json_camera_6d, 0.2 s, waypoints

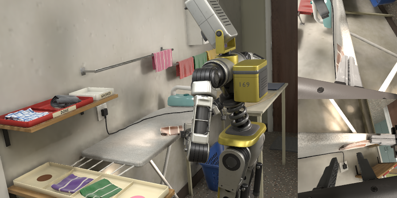R 272 108 1921, -85 53 -8, 22 21 -95, 40. L 196 183 1827, -10 2 100, -5 100 -2, 1. Base. Camera 1513, -10 -97 -24
{"right": {"position": [0.272, 0.108, 1.921], "rotation": [0.489, 0.823, 0.289, 0.215, 0.207, -0.954], "gripper": 0.040}, "left": {"position": [0.196, 0.183, 1.827], "rotation": [0.994, 0.053, 0.097, -0.050, 0.998, -0.025], "gripper": 0.001}, "base": [0.000, 0.000, 0.000]}

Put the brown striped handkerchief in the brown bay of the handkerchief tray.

{"right": {"position": [0.272, 0.108, 1.921], "rotation": [0.489, 0.823, 0.289, 0.215, 0.207, -0.954], "gripper": 0.040}, "left": {"position": [0.194, 0.184, 1.824], "rotation": [0.994, 0.051, 0.095, -0.049, 0.999, -0.024], "gripper": 0.000}, "base": [0.000, 0.000, 0.000]}
